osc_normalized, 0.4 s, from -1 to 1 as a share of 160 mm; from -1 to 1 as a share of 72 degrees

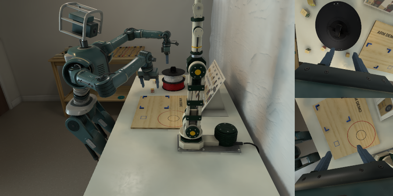R 444 -136 263, 6 33 -94, 99 -16 0, 80. L 532 413 247, 0 0 -100, 4 -100 0, 56. Base. Camera 584 -1378 786, -12 89 -44, 99 10 -6

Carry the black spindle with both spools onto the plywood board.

[0.000, 0.000, 0.000, 0.000, 0.000, 0.000, -0.45, 0.000, 0.000, 0.000, 0.000, 0.000, 0.000, -0.02, 0.055, -0.097, -0.009]
